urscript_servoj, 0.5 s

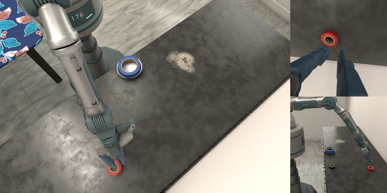R joints 18 75 69 3 6 -3, 777 -244 81, 48 -15 -86, 31 95 0, 25. Torso joints 330. Camera 873 -189 904, -28 22 -93, 63 78 -1
servoj([0.3178, 1.3022, 1.2025, 0.0449, 0.1023, -0.0442])
rq_move(184)
set_torso([0.330])

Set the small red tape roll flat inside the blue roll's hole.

servoj([0.3255, 1.3381, 1.1326, 0.0193, 0.1282, -0.0228])
